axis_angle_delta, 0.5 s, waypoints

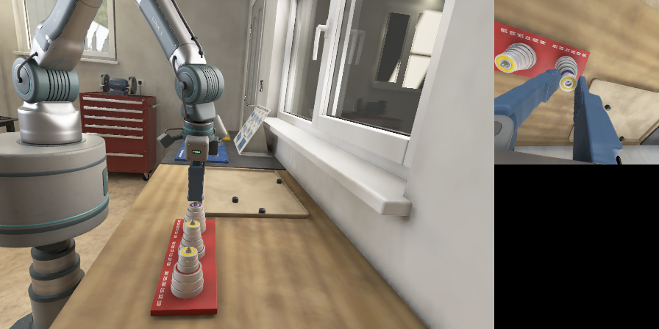R 337 -421 912, 6 15 -99, 39 91 16, 28. Base. Camera 116 -991 1156, 51 81 -27, 86 -51 9

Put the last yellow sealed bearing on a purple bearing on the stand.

position: 0.1 0.0 -1.3; gripper: 0.0
base: 0.0 0.0 0.0
